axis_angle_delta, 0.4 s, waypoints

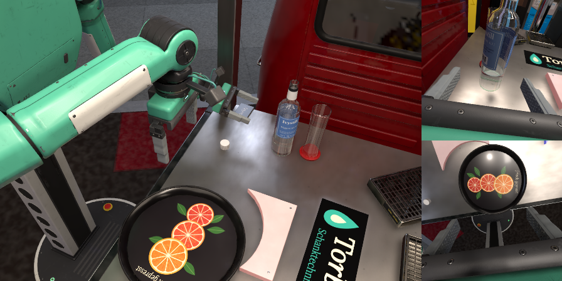R 571 -90 1332, 0 0 -100, 0 -100 0, 110. L 583 370 1042, 96 9 -25, 9 -100 0, 100. Camera 838 -519 1834, -29 63 -72, 91 41 -1

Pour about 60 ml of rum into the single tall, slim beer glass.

right position: 0.0 0.0 0.0
left position: 3.9 -0.4 -0.6; rotation: 0.15 -0.64 0.76 4.2
